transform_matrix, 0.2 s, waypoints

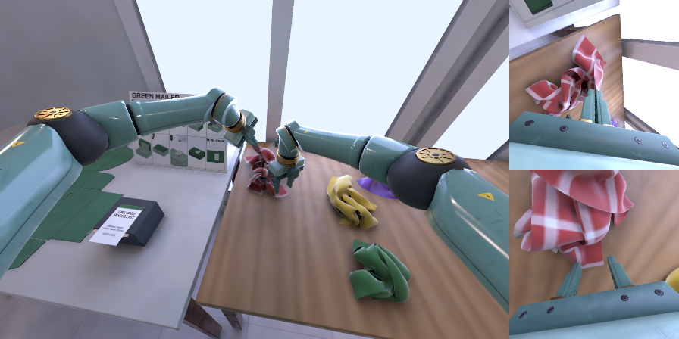R 620 -33 36, 0 0 -100, 61 -79 0, 49. L 717 89 152, 48 -34 -81, 66 -46 59, 2. Base. Head 8 42. Camera 194 12 496, 73 10 -67, 14 -99 0
right matrix: 0.794 0.608 -0.002 0.620 0.608 -0.794 -0.002 -0.033 -0.003 0.000 -1.000 0.036; gripper: 0.049
left matrix: 0.574 0.663 0.481 0.717 0.819 -0.462 -0.340 0.089 -0.003 0.590 -0.808 0.152; gripper: 0.002
base: 0.000 0.000 0.000
head: 0.138 0.735

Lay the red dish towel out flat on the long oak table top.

right matrix: 0.835 0.550 -0.014 0.624 0.551 -0.835 0.014 -0.032 -0.004 -0.020 -1.000 0.015; gripper: 0.043
left matrix: 0.582 0.653 0.485 0.717 0.814 -0.468 -0.345 0.089 0.002 0.595 -0.803 0.152; gripper: 0.000
base: 0.000 0.001 0.000
head: 0.137 0.736
